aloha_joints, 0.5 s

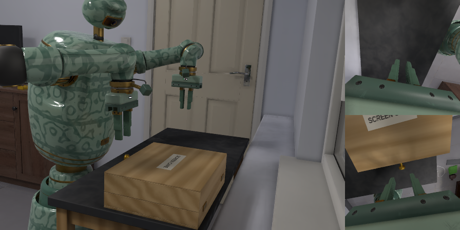R joints 115 70 -92 138 -120 112 -150, 386 -271 152, 4 0 -100, 1 -100 0, 40. L joints 121 38 -95 118 138 -106 24, 444 127 183, 0 -1 -100, -100 0 0, 18. Torso joints 202. Base. Camera 822 -1076 394, -33 92 -19, 94 35 5
[2.109, 0.655, -1.650, 2.067, 2.401, -1.857, 0.416, 0.16, 2.011, 1.229, -1.605, 2.407, -2.100, 1.954, -2.613, 0.36, 0.202, 0.000, 0.000, 0.000]

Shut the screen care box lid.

[2.110, 0.655, -1.650, 2.068, 2.401, -1.857, 0.417, 0.17, 2.116, 1.223, -1.539, 2.397, -2.019, 2.083, -2.671, 0.36, 0.202, 0.000, 0.000, 0.000]
